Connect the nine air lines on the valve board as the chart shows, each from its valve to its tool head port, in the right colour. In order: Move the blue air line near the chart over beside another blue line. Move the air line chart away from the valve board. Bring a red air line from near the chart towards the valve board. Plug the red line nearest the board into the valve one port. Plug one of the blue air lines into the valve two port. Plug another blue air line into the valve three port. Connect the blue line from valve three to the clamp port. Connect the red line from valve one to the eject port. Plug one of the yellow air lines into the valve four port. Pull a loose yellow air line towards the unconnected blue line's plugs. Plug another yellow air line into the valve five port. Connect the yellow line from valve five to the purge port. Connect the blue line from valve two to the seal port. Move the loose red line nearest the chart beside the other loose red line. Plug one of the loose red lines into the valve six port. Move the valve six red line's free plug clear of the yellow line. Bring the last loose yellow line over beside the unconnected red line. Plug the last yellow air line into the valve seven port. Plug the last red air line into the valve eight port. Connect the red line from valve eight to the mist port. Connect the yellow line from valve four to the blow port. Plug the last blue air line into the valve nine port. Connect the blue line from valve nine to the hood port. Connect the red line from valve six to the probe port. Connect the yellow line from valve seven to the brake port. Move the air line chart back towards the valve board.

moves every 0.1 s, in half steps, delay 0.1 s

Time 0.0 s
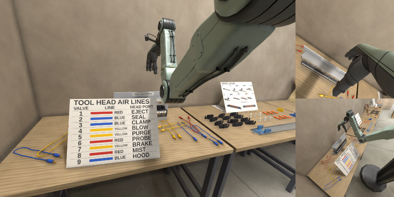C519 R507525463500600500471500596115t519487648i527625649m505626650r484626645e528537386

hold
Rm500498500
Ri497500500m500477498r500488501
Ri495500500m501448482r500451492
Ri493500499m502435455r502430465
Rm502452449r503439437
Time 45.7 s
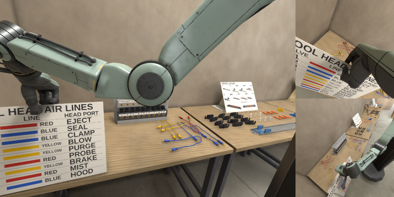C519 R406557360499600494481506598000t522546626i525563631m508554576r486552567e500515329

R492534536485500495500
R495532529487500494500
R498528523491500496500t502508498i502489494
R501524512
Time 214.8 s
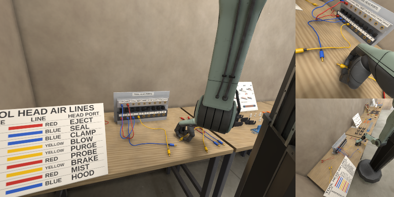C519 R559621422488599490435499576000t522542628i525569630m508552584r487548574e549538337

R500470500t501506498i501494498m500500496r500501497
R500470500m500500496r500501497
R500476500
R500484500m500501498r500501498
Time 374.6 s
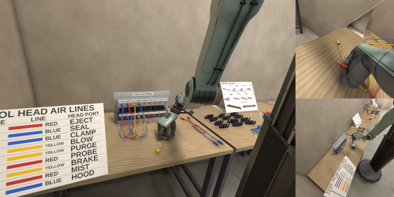C519 R536622422506599486410499456007t522539629i523577630m508552590r487548580e551531371

hold
Rt500497499i500499500
Rt500500498i500496499m500500498r500500498
Rt500500499i500501501m499500500r500500501
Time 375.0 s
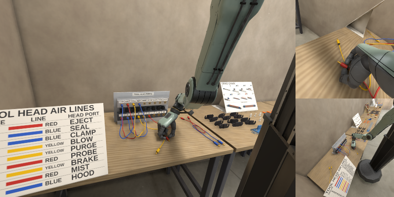C519 R536622422506599486410499456006t522540629i524578630m508552590r487548580e551531371

Rt500503501i500501501r500500501
Rm500500501r500500501
Rt500502501
Rt500502500
Rt500503500
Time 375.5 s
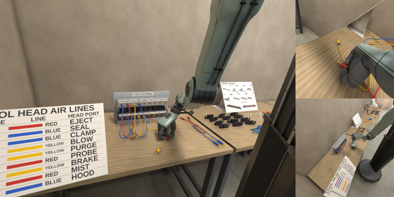C519 R536623423506599486410499456004t522542629i524577629m508552590r487548580e551530372

hold
Rt500502500
Rt500502500
Rt500502500
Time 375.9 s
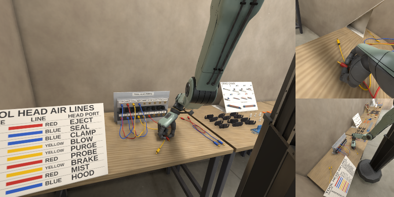C519 R536623423507599486410500456002t522544629i524577629m508552590r487548580e551530372

Rt500502500
Rt500503499
hold
Rt500503500
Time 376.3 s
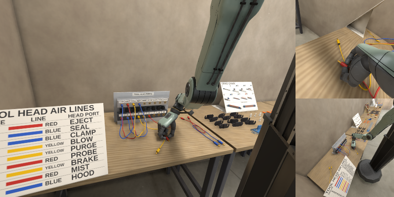C519 R536623423507599486410500456000t523547629i524577629m508552590r487548580e551530372

Rt500499499i500499500
Rt500501498i500497499m500500497r500500497
Rt500503497i500495499m500499496r500500496
hold
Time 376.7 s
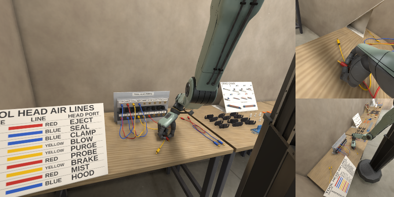C519 R536623422507599486410500456000t523547628i524577629m508553588r487549578e551530372

R500502500m500500496r500500496
R500496500m500500496
R503488499m500500496r500500497
R501480498m500500496r500501497
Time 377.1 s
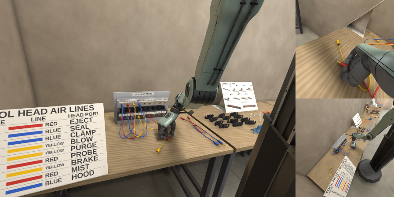C519 R536622422507599486410500456000t522548627i524575629m508552583r487549574e551531371

R500474500t501503499i501496499m500500496r500501497
R500470500m500500496r500501497
R500470500m500501497r500501497
R500474500t500504498m500501498
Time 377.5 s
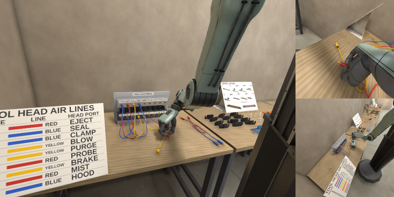C519 R536616422507599486410500456000t522548628i524575630m508552578r487550570e550532368

R500482500m500502498r500501498
R500492500r500502499
Rt501504498
hold
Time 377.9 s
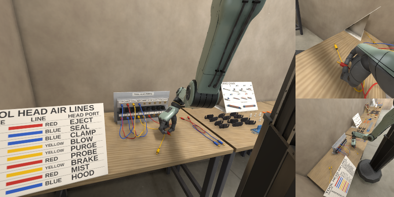C519 R536613422507599486410500456000t522548627i524575630m508554576r487552568e550532367

hold
R514496489500508500500
R534492476500518500500
R555494460499528502500
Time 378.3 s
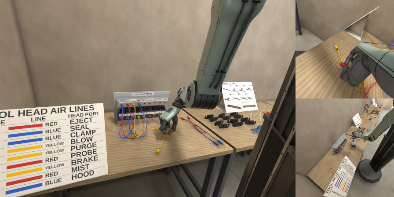C519 R538612421506599485408500460000t522548627i524575630m508554576r487552568e551533365

R567498448499534502500
R572508442500538500500
R572520443501538498500
R552532456499530497500
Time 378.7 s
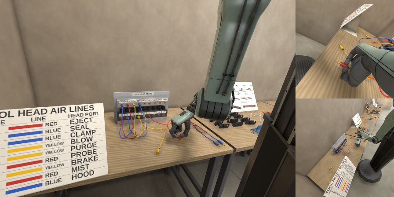C519 R553613409501599485401498486000t522548627i524575630m508554576r487552568e553536351

R531540473499520497500
R514538489
R505530498499502497500
R502518501
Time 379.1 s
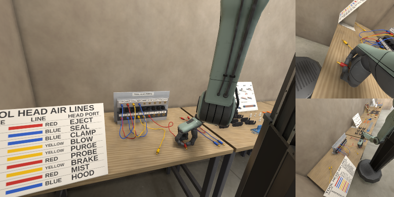C519 R559621404499599484400499499000t522548627i524575630m508554576r487552568e554537346

R500506500501500498500
hold
hold
hold
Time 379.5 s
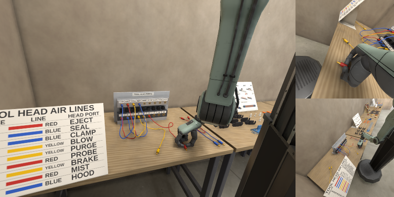C519 R559622404500599484400500499000t522548627i524575630m508554576r487552568e554537346

Rt501503499i500497499
Rt500501500i500499500
Rt500499500i500501500
hold
Rt500499500i500501500
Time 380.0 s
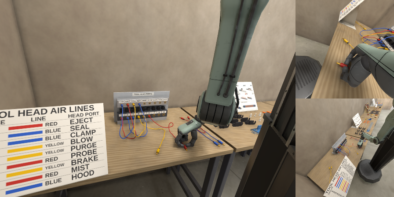C519 R559622404500599484400500499000t522547628i524576630m508554576r487552568e554537346

Rt500498500i500501500
Rt500496500i500503500
hold
Rt500498500
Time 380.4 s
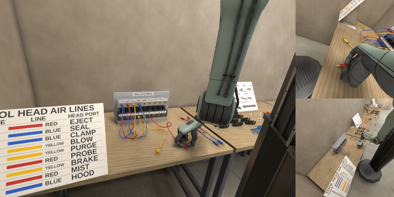C519 R559622404500599484400500499003t522545628i524578630m508554576r487552568e554537346

Rt500497500m500499503r500499503
R500498500
R500492500
R500484500m500500501
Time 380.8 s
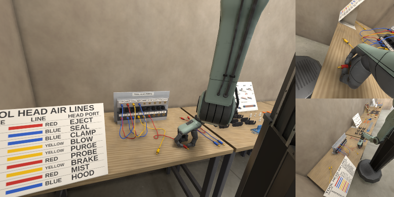C519 R559622404500599484400500499006t522541628i524579630m508553578r487551570e554537346

R500472500t500496501i499500500m500499505r500498503
R501464498i499499500m500500507r500498505
R500464500t500496501i499498501m500500507r500498507
R498468499m500500506r500499506
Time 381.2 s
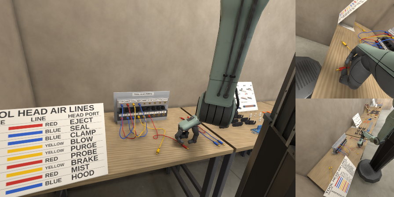C519 R559615404500599485400500499009t522538628i523579630m508553584r487549574e553537344

R498480499i500498500
R500494500m500500503
Rr500500501
hold
R497498496502498501500
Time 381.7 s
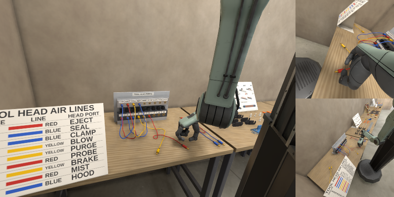C519 R559612404500599484400500499009t522536629i523577630m508553589r487548579e552537343

R484494481505492503500
R469490463512486503500
R447482439520478505500
R433474419525472508500
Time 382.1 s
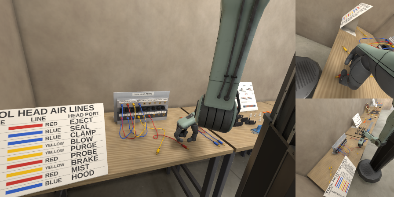C519 R554610399499600491400498491009t522536629i523577630m508553589r487548580e550538338

R426466409527468509500
R429460408527468509500
R435456409525468508500
R441454414522470509500
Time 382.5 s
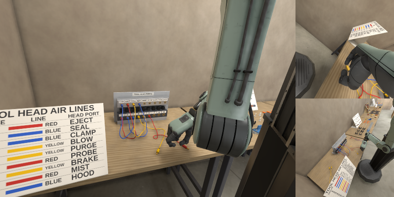C519 R538602380494599511406498467009t522536629i523577630m508553589r487548580e539536312

R455460432516478508500
R471472455510486507500
R484486477505492504500
hold
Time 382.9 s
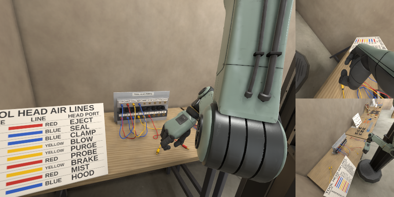C519 R529594367487597522412498453009t522536629i523577630m508553589r487548580e534529294

hold
hold
B505500500
B515500500
